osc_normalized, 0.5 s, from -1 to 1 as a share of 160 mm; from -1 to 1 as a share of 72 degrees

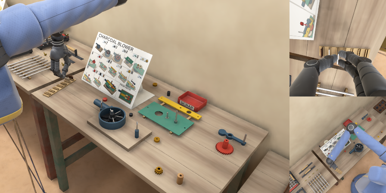R 516 267 78, 0 1 -100, -95 -33 0, 0, tips 0 -11 177, 15 11 178, -15 10 178. Base. Camera -59 -1086 889, 55 62 -56, 76 -65 4

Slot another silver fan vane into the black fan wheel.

[-0.033, -0.399, 0.292, -0.002, 0.003, 0.035, 1.00, 0.000, 0.000, 0.000, 0.000, 0.000, 0.000, 0.000, 0.000, 0.000, 0.000, 0.000, 0.000]
